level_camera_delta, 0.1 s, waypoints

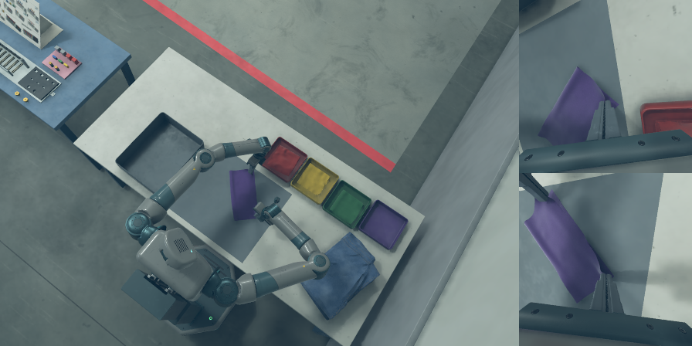R 93 2146 526, -26 95 17, 72 31 -62, 1. L 57 2146 787, -22 95 -22, 58 31 75, 2. Base. Camera 2976, 5 94 34, 100 -5 0

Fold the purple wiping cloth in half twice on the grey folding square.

R502504500501500500499 L503504500500500500501 B499500500
